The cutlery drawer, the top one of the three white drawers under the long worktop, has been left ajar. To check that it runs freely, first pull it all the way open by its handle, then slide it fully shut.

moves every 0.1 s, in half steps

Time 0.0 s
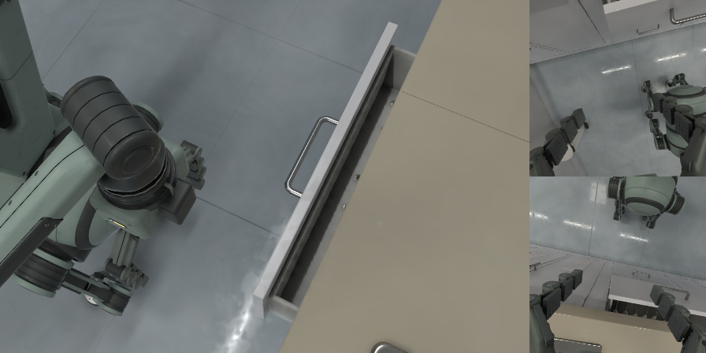C567 R470648299500600500545500589116e407624255 L511653417500600500455500411116e451603477

R500500500500500500490
R503502506502508496500e492490497
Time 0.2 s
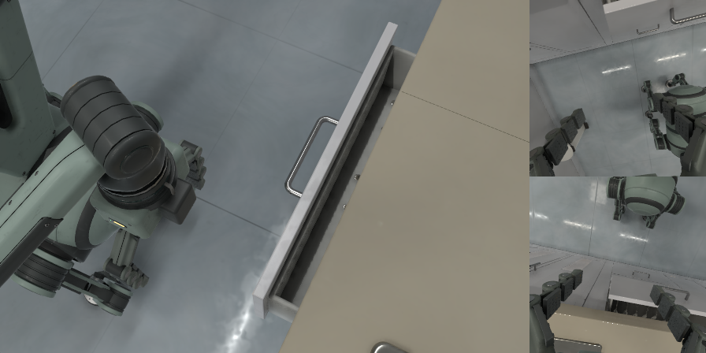C567 R470648299501600500546499589116e407624255 L511653417500600500455500411116e451603477

R508508515505522487479e477478491
R513514527506530483500e471468491
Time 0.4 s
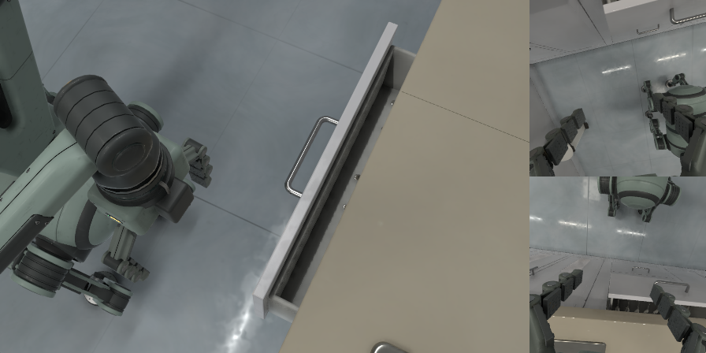C567 R471649301506600502554495584114e405622254 L511653417500600500455500411116e451603477

R519518538506532481469e478466499
R523522546506532481500
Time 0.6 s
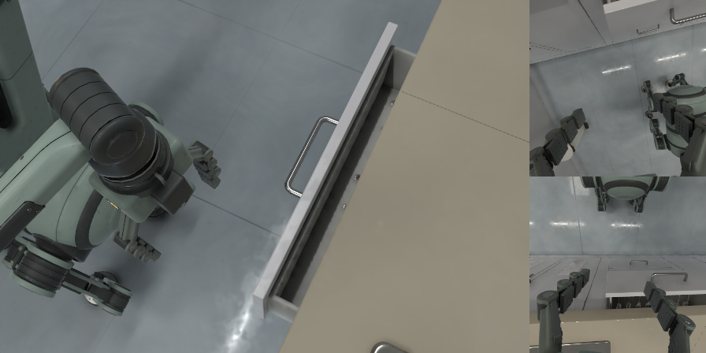C567 R473651306513599502564490576092e403618253 L511653417500600500455500411116e451603477

R526524547508532481476
R526524547508532481500
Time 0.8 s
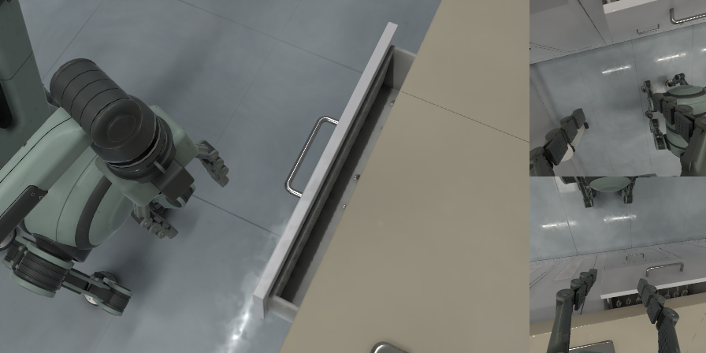C567 R476654311521598503572483568074e403618254 L511653417500600500455500411116e451603477

R526524549506532481487
R526524549506532481500
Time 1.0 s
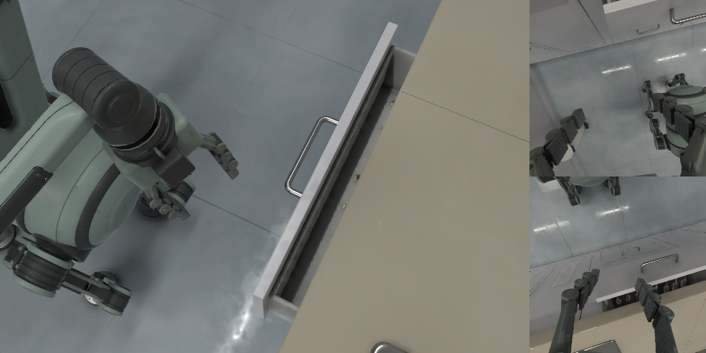C567 R479656317528596502578476558064e405618255 L511653417500600500455500411116e451603477

R526526547506532483484
R526526547508532481500
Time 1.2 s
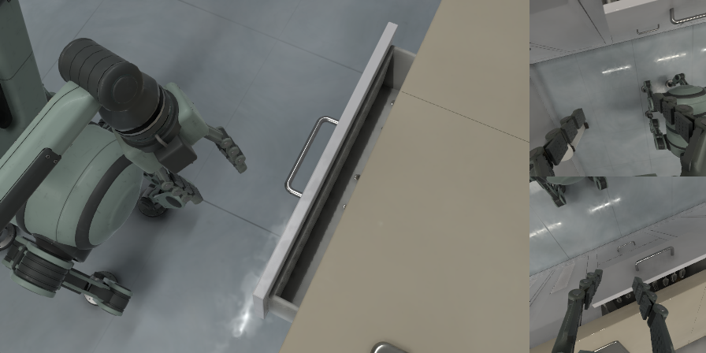C567 R482659322534594500583470547054e407618257 L511653417500600500455500411116e451603477

R526526547508532481485
R527526545506532481500
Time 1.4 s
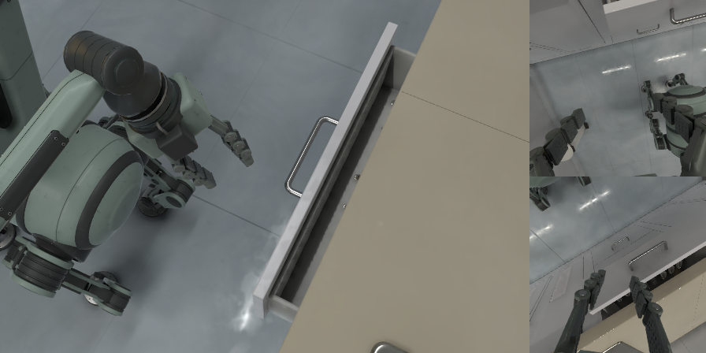C567 R485662327540591498586463536043e410618259 L511653417500600500455500411116e451603477

R528526547506530481485e530490533
R527526545506530481500
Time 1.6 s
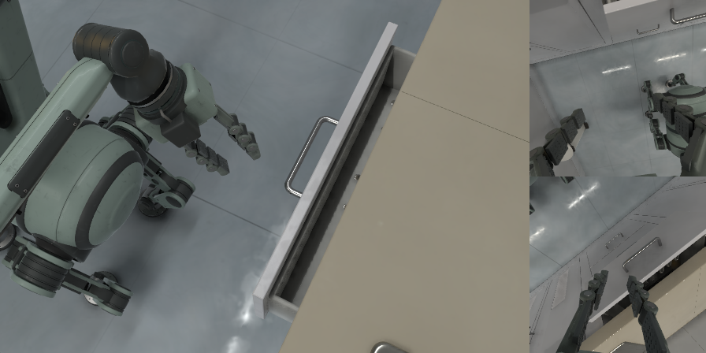C567 R488665332546588494586456525033e413617263 L511653417500600500455500411116e451603477

R527526543508532481490
R527530543508532481500
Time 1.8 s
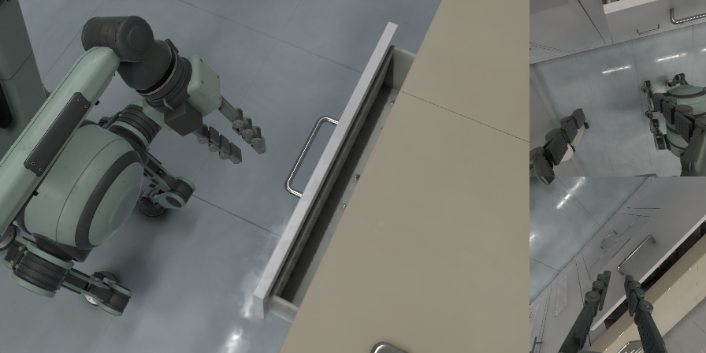C567 R491668337551585491586450513028e417617267 L511653417500600500455500411116e451603477

R527530543506532481500
R529530541506532481500
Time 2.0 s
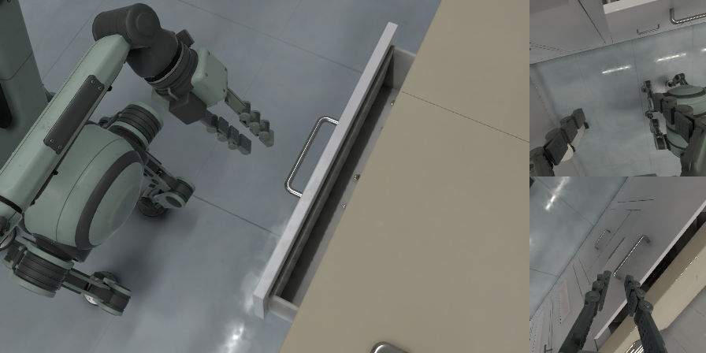C567 R494672341556582486583444501028e422617272 L511653417500600500455500411116e451603477

R531530539506532481500
R532532535506532483500
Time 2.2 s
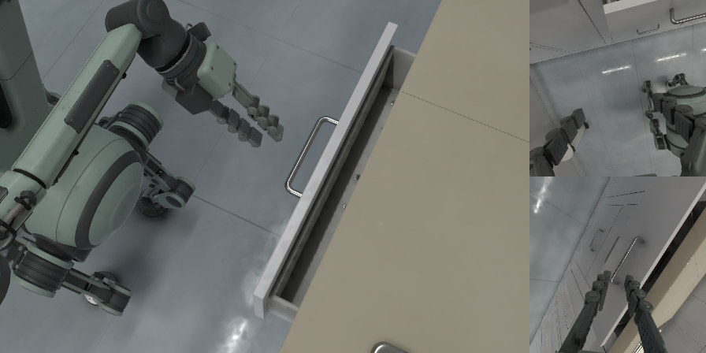C567 R498675346559578480578439490028e427618278 L511653417500600500455500411116e451603477

R532532529506532481500
R526528519508530481500
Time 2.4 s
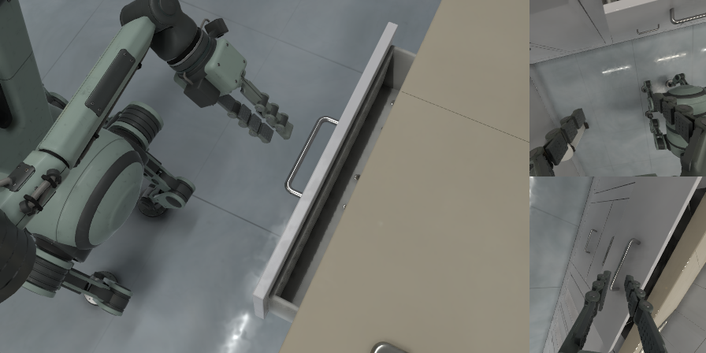C567 R501679348561575475572434479028e431620285 L511653417500600500455500411116e451603477

R521524510506528483500
R514516502505520487500
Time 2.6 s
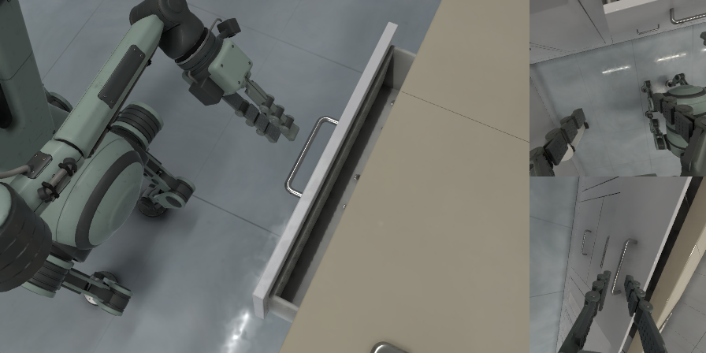C567 R503681349563572470566430471028e433622289 L511653417500600500455500411116e451603477

R508508499501510494500
R504502498502504498500
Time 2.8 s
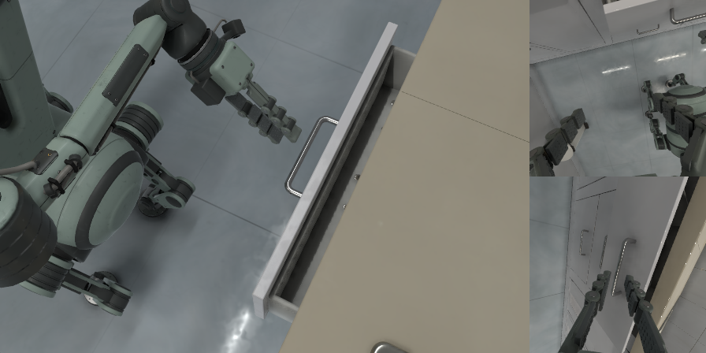C567 R504682349563571468563429469028e434623291 L511653417500600500455500411116e451603477

hold
R500502500500500500500
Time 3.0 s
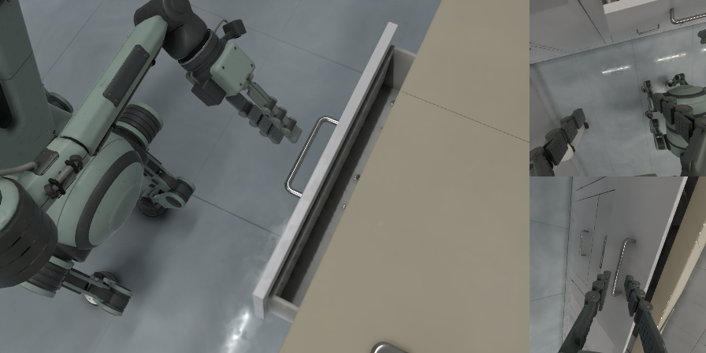C567 R504682349563571469563429468028e434623290 L511653417500600500455500411116e451603477

hold
R500500500
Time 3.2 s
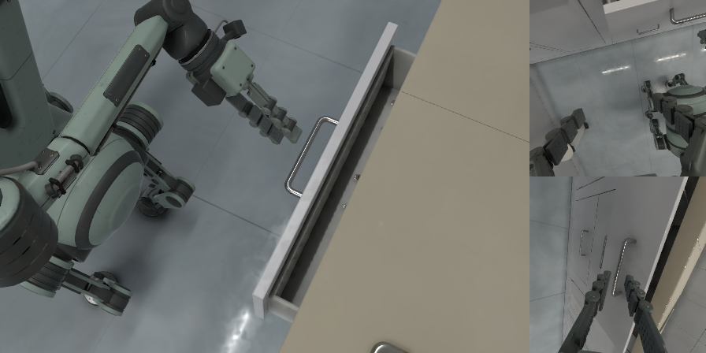C567 R504682349563571468563429468028e434623291 L511653417500600500455500411116e451603477

R509510495
R523528489
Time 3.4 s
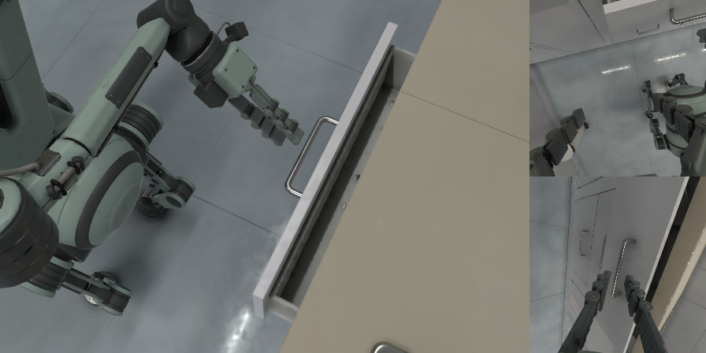C567 R506684348563571468563429468028e434623291 L511653417500600500455500411116e451603477

R531538486
R531536486
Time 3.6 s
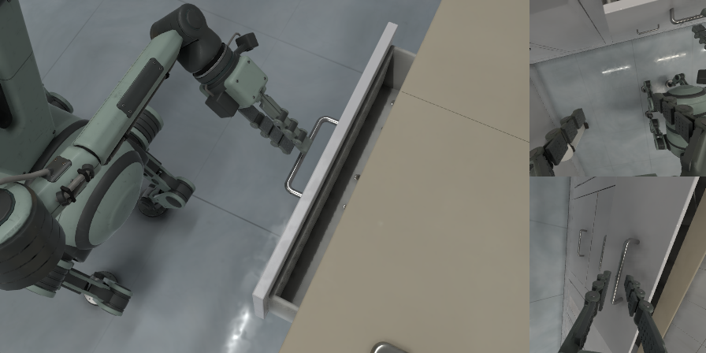C567 R509688347563571468563429468028e435626291 L511653417500600500455500411116e451603477

R525528489
R515518492
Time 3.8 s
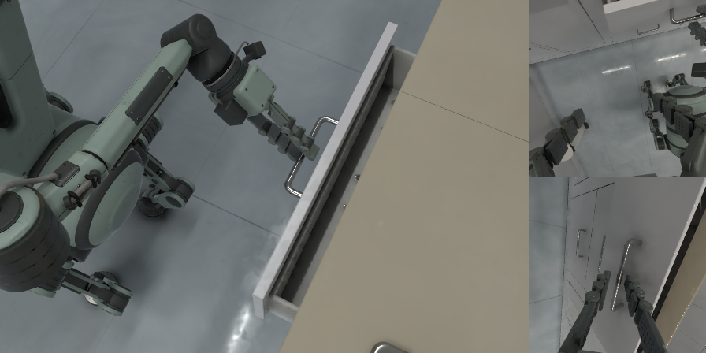C567 R512691345563571468563429468028e436628291 L511653417500600500455500411116e451603477

R507508495
hold
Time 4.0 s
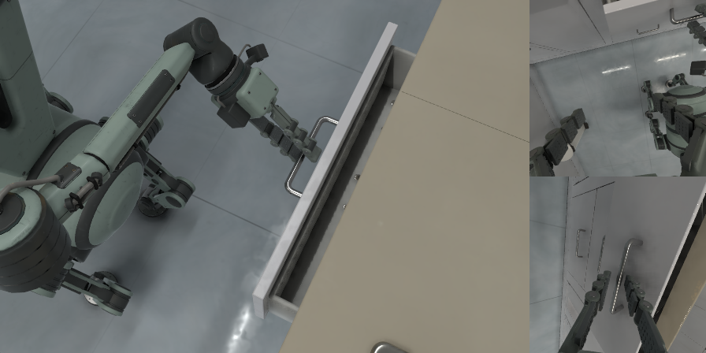C567 R512691345563571468563429468028e436629291 L511653417500600500455500411116e451603477

hold
R500500500500500500472
hold
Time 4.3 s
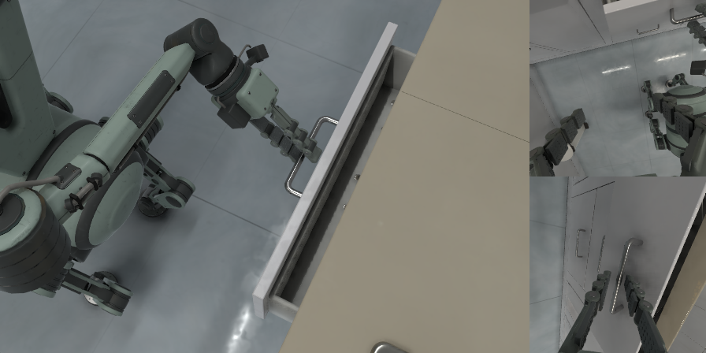C567 R512691345563571468563429468028e436629290 L511653417500600500455500411116e451603477

hold
hold
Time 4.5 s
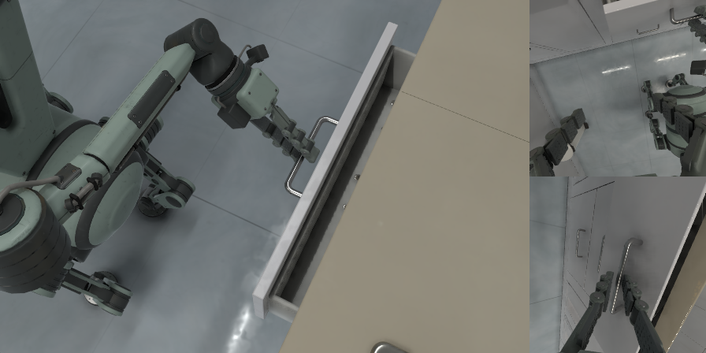C567 R512691345563571468563429468013e436629290 L511653417500600500455500411116e451603477

hold
hold
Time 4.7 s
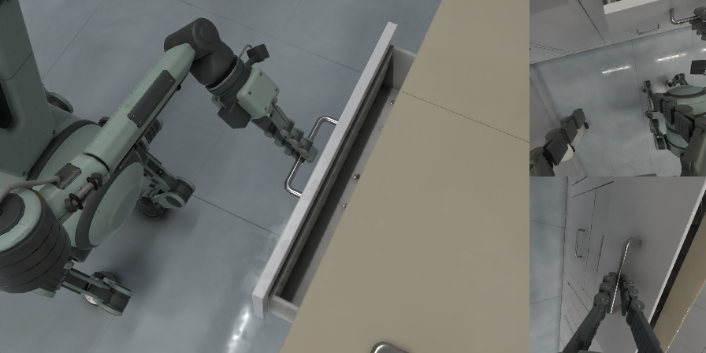C567 R512691345563571468563429468010e436629290 L511653417500600500455500411116e451603477

hold
hold
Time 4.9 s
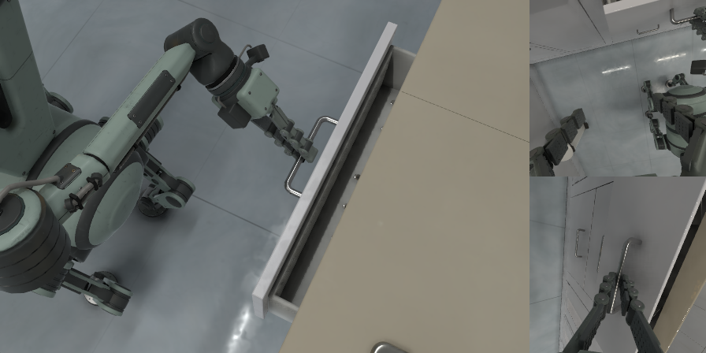C567 R512691345563571468563429468009e436629290 L511653417500600500455500411116e451603477

R494502503
R483502510502500504500
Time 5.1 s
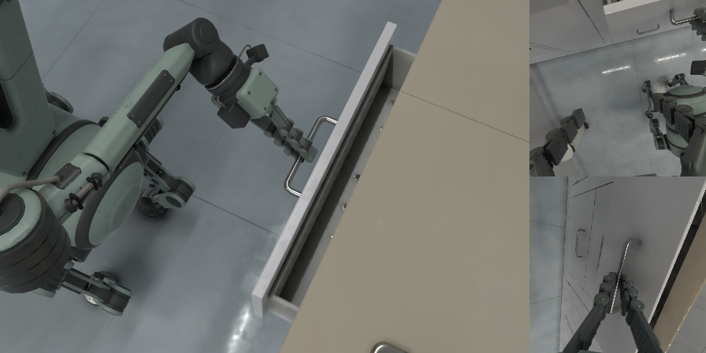C567 R512691345563571468563429468009e436629290 L511653417500600500455500411116e451603477

R464502518503500506500
R443502529505500511500
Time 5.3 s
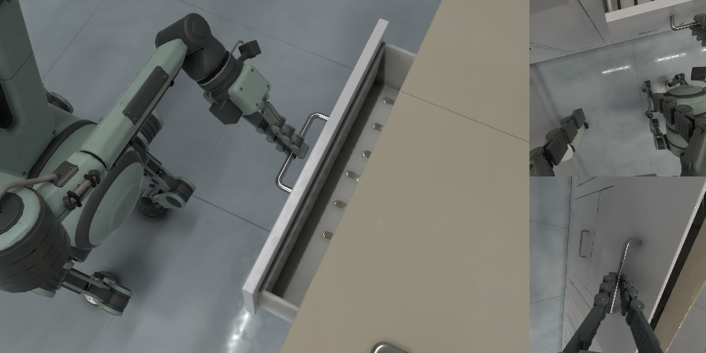C567 R508691347562572469565431468009e436628290 L511653417500600500455500411116e451603477

R426502537508500515500
R415502544508500517500
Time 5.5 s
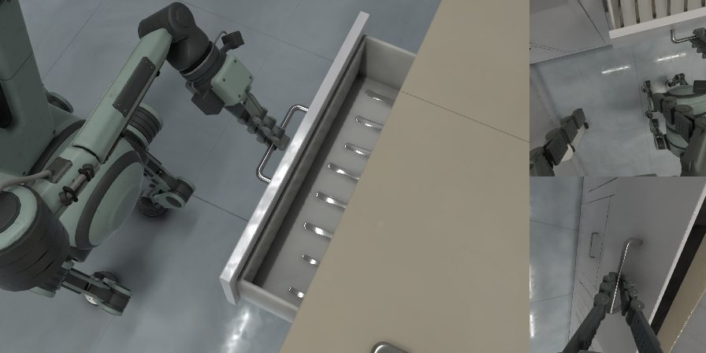C567 R499691351558576471568435466009e436628291 L511653417500600500455500411116e451603477

R405502547510500519500
R401502550510500519500
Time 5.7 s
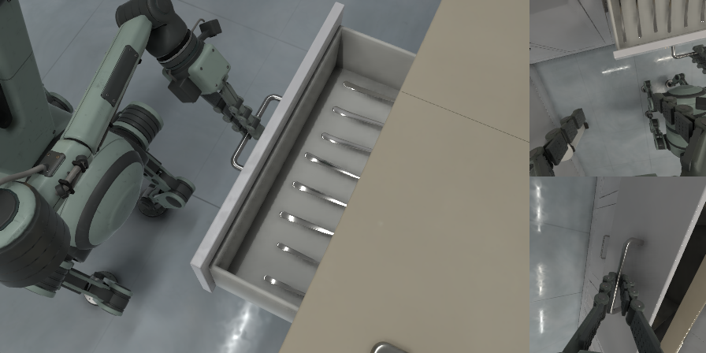C567 R489691357553581473572441464009e436627291 L511653417500600500455500411116e451603477

R401502550510500519500
R401504550510500519500
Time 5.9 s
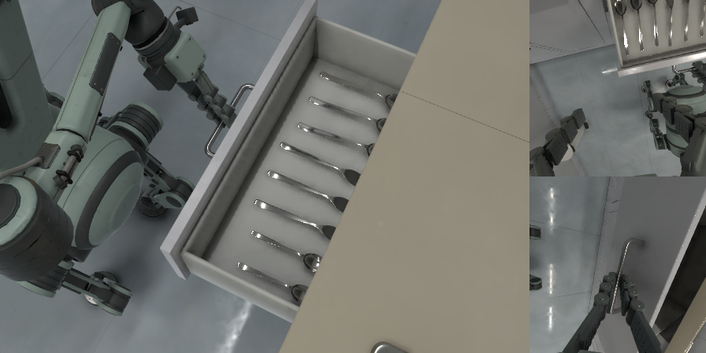C567 R479691362548584476575446462009e436627293 L511653417500600500455500411116e451603477

R401504550510500519500
R401504550510500519500
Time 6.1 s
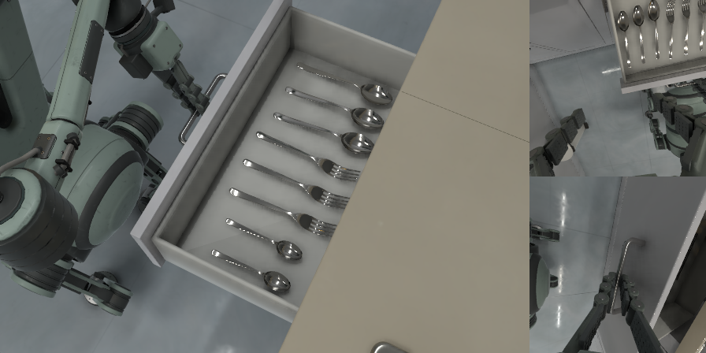C567 R468691367543588479579452461009e437628295 L511653417500600500455500411116e451603477

R403504548510500519500
R407504547510500519500
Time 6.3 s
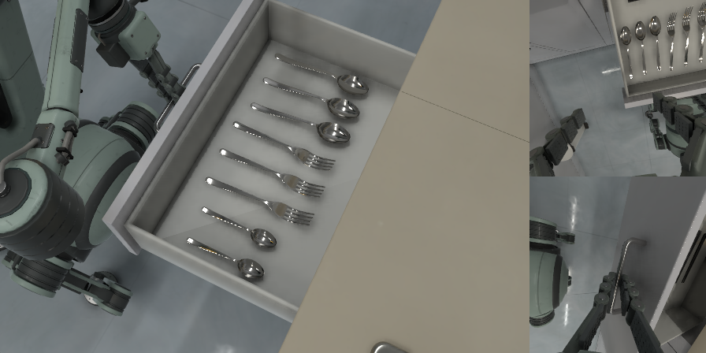C567 R458691372537591481581458459009e438628298 L511653417500600500455500411116e451603477

R414504542508500517500e507498527
R430504534508500515500e501480526
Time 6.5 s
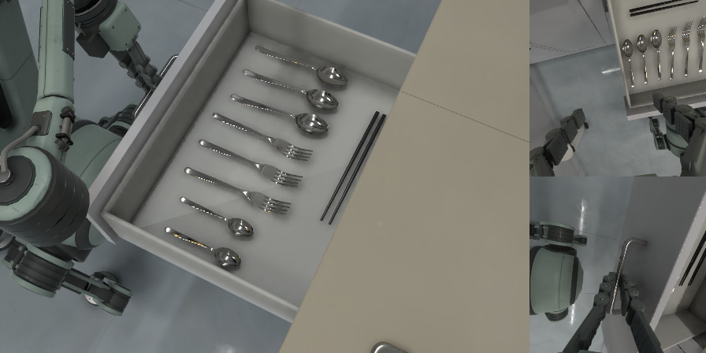C567 R449691376532593484583464458009e439628301 L511653417500600500455500411116e451603477

R445504527506500513500e498476518
R462504519505500509500e499486512
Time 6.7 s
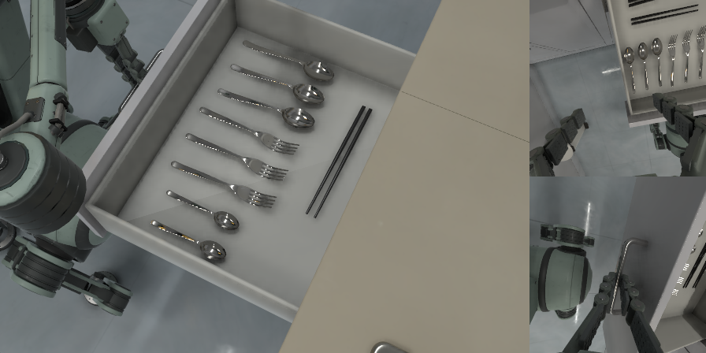C567 R445691379529595485585467458009e439625304 L511653417500600500455500411116e451603477

R471504513
R479504509502500504500
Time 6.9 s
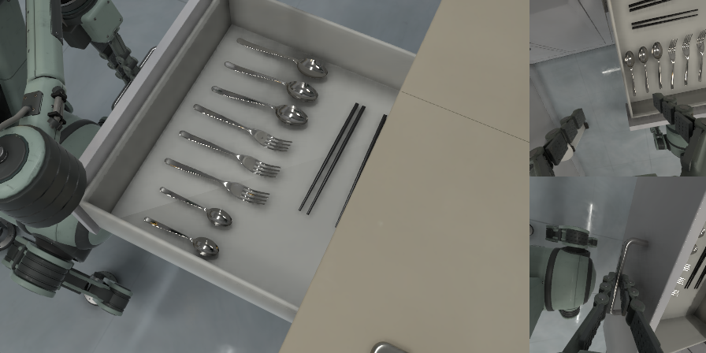C567 R442691380528595486585468458009e439624305 L511653417500600500455500411116e451603477

R485504506502500504500
R490504503502500504500
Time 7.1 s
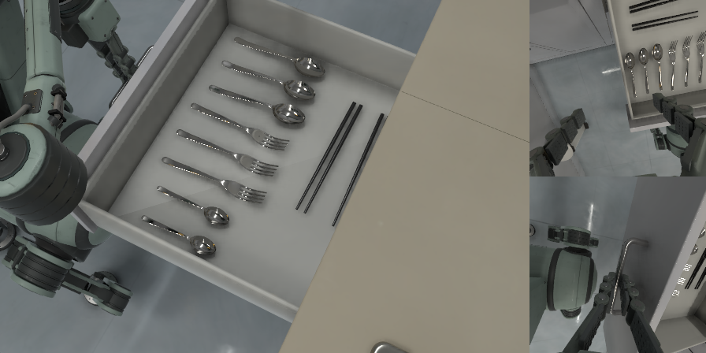C567 R441691380528595486585469458009e439624306 L511653417500600500455500411116e451603477

R488504503
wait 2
R504504498502500502500
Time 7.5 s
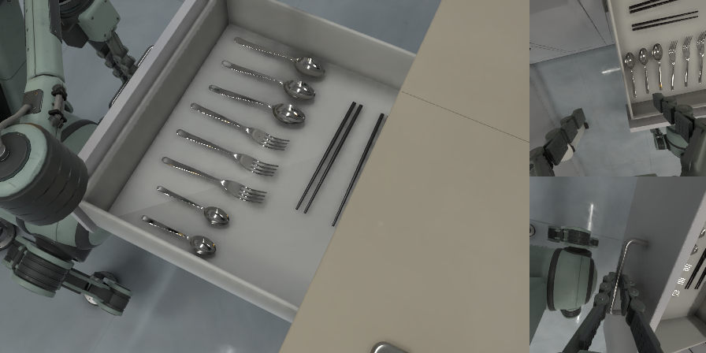C567 R441691380528595486585469458009e439624306 L511653417500600500455500411116e451603477

R521504488500500500500
R549504474498500496500
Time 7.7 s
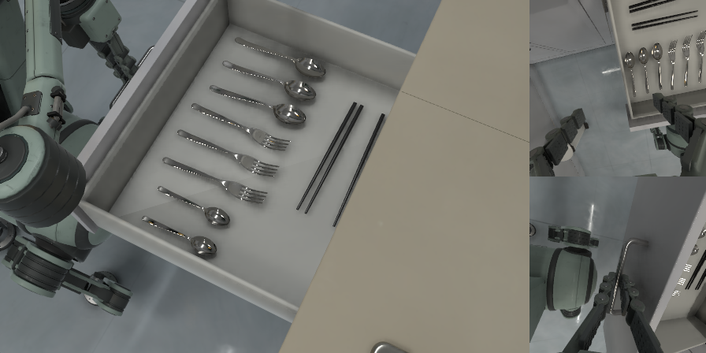C567 R443691380528595486585469458009e439624305 L511653417500600500455500411116e451603477

R572504463497500490500
R587504456494502487500
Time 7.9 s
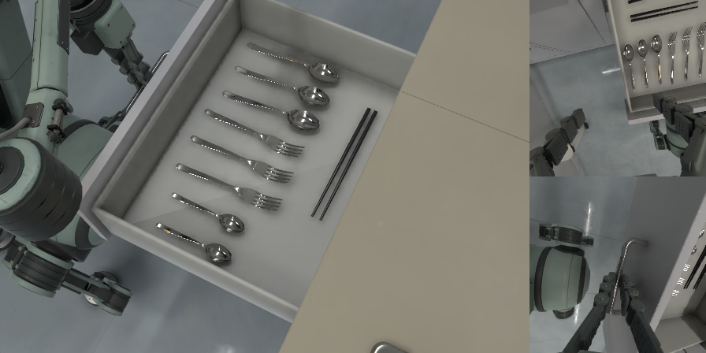C567 R450691376530594485585467458009e438624301 L511653417500600500455500411116e451603477

R595504453492502485500
R601504450492502485500
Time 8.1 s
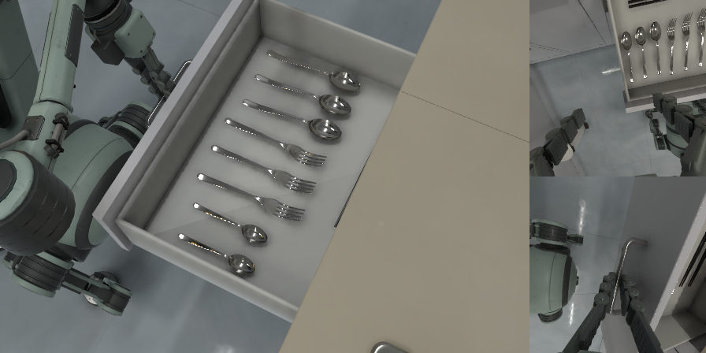C567 R460691371535592483583461459009e437624297 L511653417500600500455500411116e451603477

R601502450492502485500
R601502450492502485500
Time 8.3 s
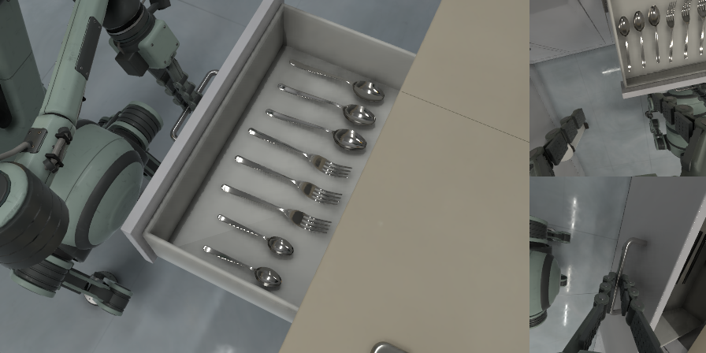C567 R470691366539590481581456460009e436624294 L511653417500600500455500411116e451603477

R599502450492502485500
R599502450492500485500
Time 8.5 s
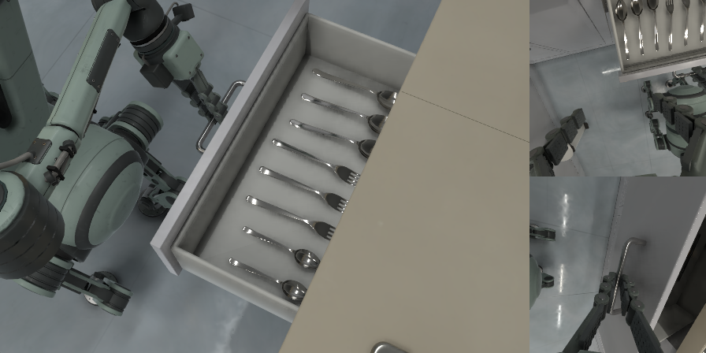C567 R480691361544587479578451461009e435624292 L511653417500600500455500411116e451603477

R597502452492500485500
R597502452492502485500
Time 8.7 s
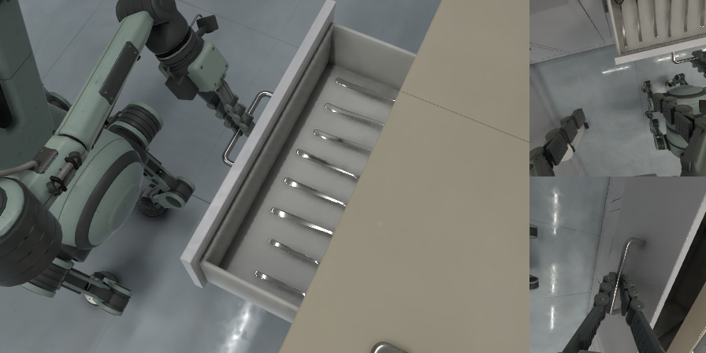C567 R491691355548585476576447463009e435625291 L511653417500600500455500411116e451603477

R597502452492502485500
R597502452492500485500
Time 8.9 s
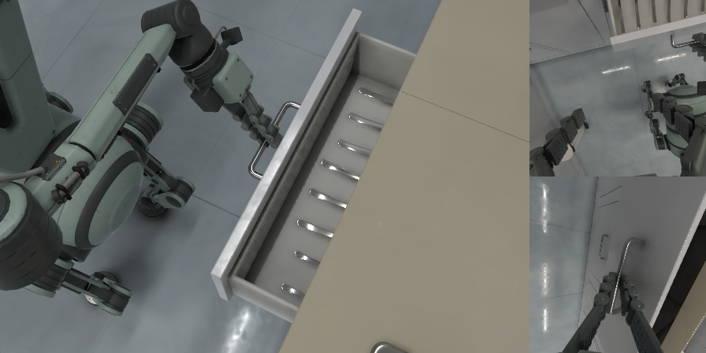C567 R501691350552581474573442464009e435625290 L511653417500600500455500411116e451603477

R593502455492500485500
R588502458494500485500
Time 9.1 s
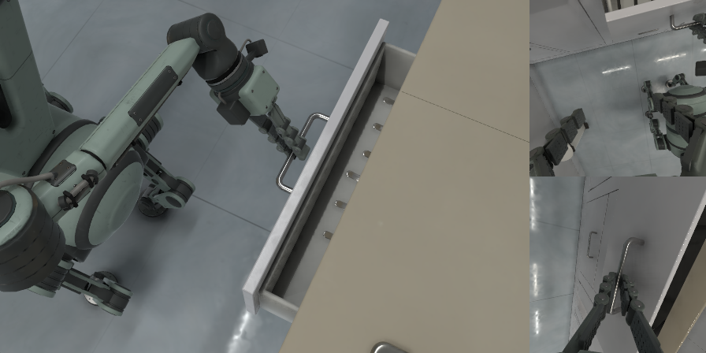C567 R512691345556578472570437466009e435627290 L511653417500600500455500411116e451603477

R580500462494500487500
R567500468495500489500
